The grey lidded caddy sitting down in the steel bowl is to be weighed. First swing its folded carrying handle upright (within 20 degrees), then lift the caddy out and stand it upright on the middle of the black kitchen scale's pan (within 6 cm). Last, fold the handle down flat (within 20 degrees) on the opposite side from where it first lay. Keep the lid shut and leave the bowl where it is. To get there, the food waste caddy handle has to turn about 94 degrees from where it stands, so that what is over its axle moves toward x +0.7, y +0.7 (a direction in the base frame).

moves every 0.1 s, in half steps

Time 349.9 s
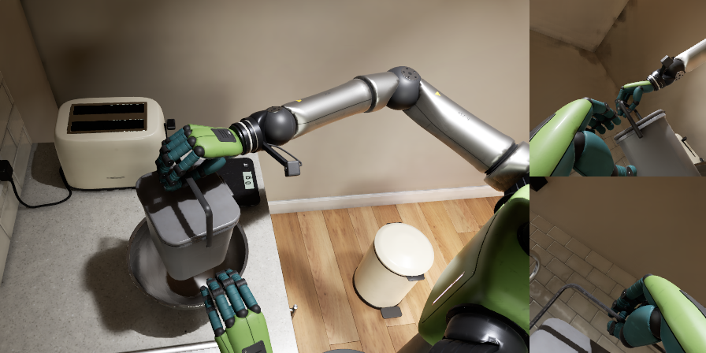C551 R478646366431557455452418469003t515538624i521555626m504555625r487556621l472558610e592644442 L507666325457541581519591464063t515492624i521414625m504414625r488414621l473413610e581688213

Rt500503499
hold
hold
hold
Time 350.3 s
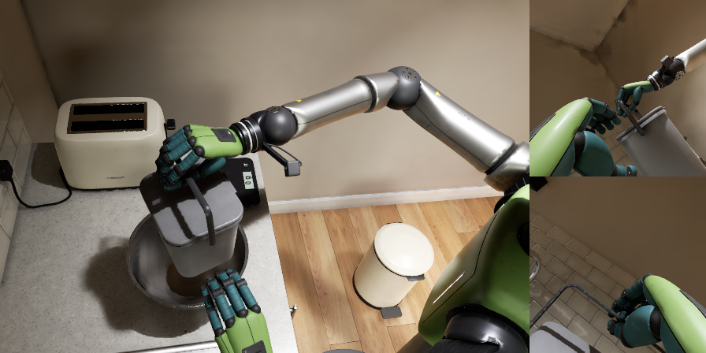C551 R478646366431557455452418469002t515539624i521555626m504555625r487556621l472558610e592644442 L507666325457541581519591464063t515492624i521414625m504414625r488414621l473413610e581688213

Rt501502500
hold
Rt501501500
Rt500501500
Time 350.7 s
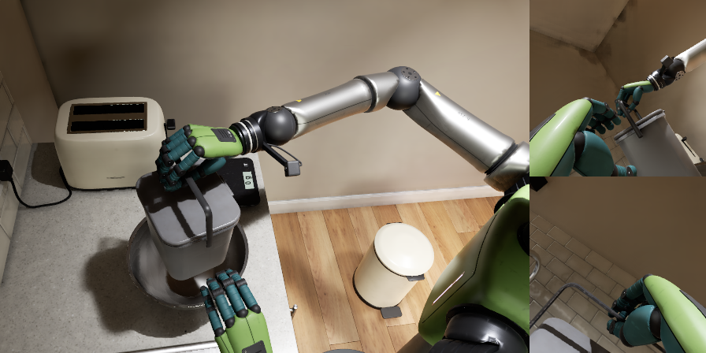C551 R478646366431557455452418469002t516539624i521555626m504555625r487556621l472558610e592644442 L507666325457541581519591464063t515492624i521414625m504414625r488414621l473413610e581688213

hold
hold
hold
hold
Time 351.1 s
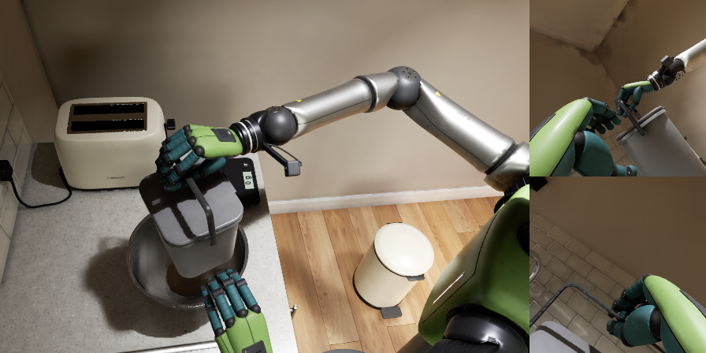C551 R478646366431557455452418469003t515538625i521555626m504555625r487556621l472558610e592644442 L507666325457541581519591464063t515492624i521414625m504414625r488414621l473413610e581688213

hold
hold
hold
Rt499502499
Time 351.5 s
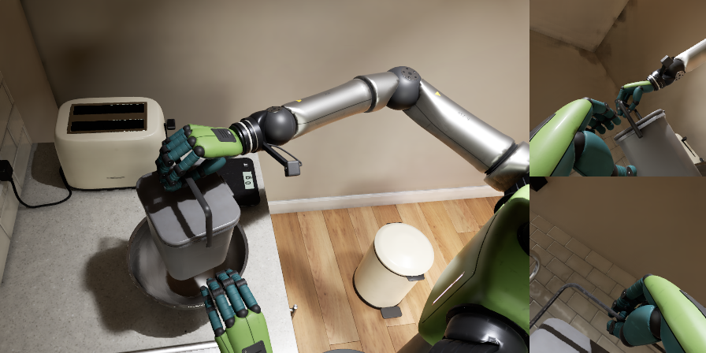C551 R478646366431557455452418469002t515538625i521555626m504555625r487556621l472558610e592644442 L507666325457541581519591464063t515492624i521414625m504414625r488414621l473413610e581688213

hold
hold
Rt500502499
hold
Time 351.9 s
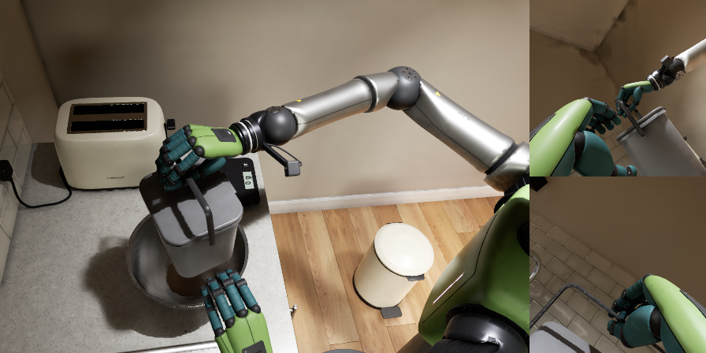C551 R478646366431557455452418469002t515538624i521555626m504555625r487556621l472558610e592644442 L507666325457541581519591464063t515492624i521414625m504414625r488414621l473413610e581688213

hold
hold
hold
Rt500502500
